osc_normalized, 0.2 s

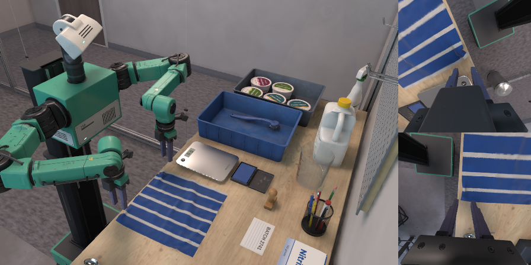R 380 -198 975, 0 0 -100, 100 0 0, 30. L 382 79 975, 0 0 -100, -94 33 0, 30. Camera 936 -700 1807, -38 71 -60, 87 49 3

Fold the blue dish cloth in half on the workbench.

[0.006, -0.010, 0.014, 0.000, 0.000, 0.000, 0.26, 0.000, 0.020, 0.013, -0.001, 0.001, 0.364, 0.25]
